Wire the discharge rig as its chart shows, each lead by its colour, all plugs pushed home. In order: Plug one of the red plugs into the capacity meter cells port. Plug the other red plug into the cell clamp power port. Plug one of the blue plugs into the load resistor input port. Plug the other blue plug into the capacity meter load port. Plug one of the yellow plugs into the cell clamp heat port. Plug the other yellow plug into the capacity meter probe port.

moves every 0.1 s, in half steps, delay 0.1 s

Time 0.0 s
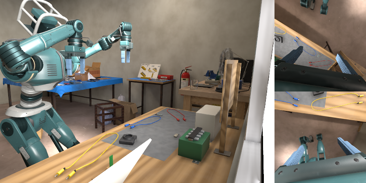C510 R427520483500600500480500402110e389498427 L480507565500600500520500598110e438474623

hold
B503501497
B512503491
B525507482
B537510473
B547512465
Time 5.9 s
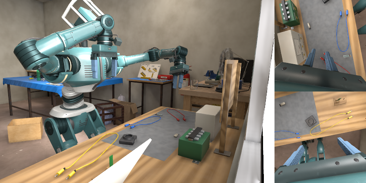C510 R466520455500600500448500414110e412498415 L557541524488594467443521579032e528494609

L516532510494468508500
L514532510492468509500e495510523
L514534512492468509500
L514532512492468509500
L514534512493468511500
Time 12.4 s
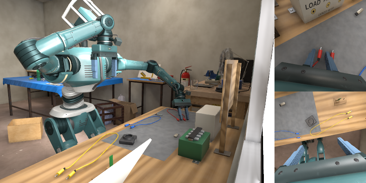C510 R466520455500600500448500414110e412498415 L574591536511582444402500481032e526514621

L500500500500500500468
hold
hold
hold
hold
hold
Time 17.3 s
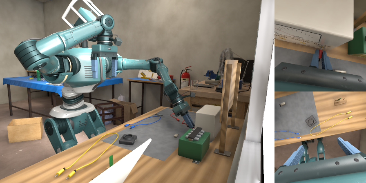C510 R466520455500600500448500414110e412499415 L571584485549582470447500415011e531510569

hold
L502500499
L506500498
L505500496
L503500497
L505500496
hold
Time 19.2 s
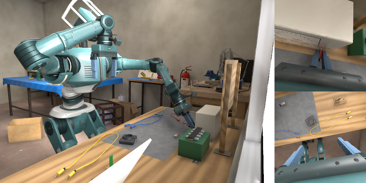C510 R466520455500600500448500414110e412499415 L573584484548582470447500415011e530510568

L511500494
hold
L511500494500498500500
hold
L511500494500500500500
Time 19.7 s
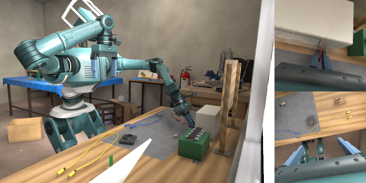C510 R466520455500600500448500414110e412499415 L573584484548583471447500415011e530510568

L511500496500500500500
L511500496500500500500
L510502497500500500500
L511502494500500500500
L511502494500500500500
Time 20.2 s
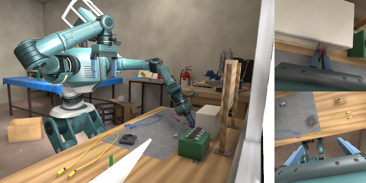C510 R466520455500600500448500414110e412499415 L574584484546584471447500415011e530510567

L511502494500500500500
L502502499500500500500
hold
hold
hold
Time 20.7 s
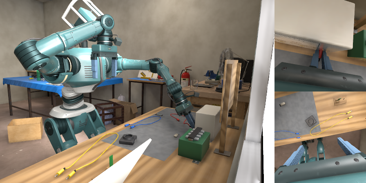C510 R466520455500600500448500414110e412499415 L574584484545585472447500415011e530510567

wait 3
L501502497
L499502498
hold
hold
L497504499
hold
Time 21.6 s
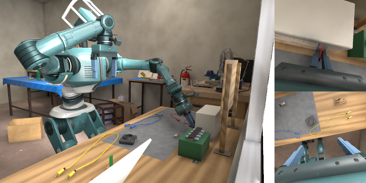C510 R466520455500600500448500414110e412499415 L574584484546584472448500415011e530510567

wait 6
L496504501
hold
L494502502
hold
L500500500500500500500
hold
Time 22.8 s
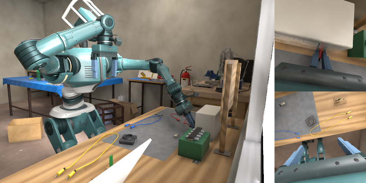C510 R466520455500600500448500414110e412499415 L574584484546584472447500415011e530510567

hold
L500502500501500502500
hold
hold
L500502500500500500519
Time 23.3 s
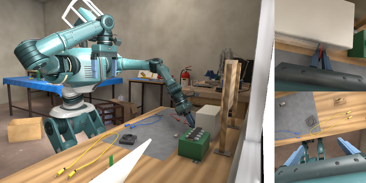C510 R466520455500600500448500414110e412499415 L574584484546584472447500415011e530510567

hold
hold
L500500500
hold
hold
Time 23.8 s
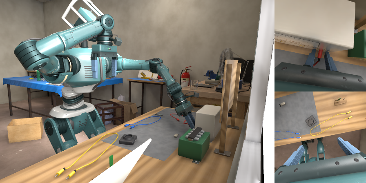C510 R466520455500600500448500414110e412499415 L574584484546584472447500415030e530511567

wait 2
L500498500
L498490501
L496478501
L491464505
L487456512500502500500
L483462524500512500500
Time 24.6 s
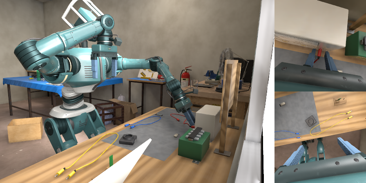C510 R466520455500600500448500414110e412499415 L572579484546584472447500415030e530508568

L483474539499522498500
L485484559497528499500
L488488575497532497500
L487494579497534497500
L489498577497532499500
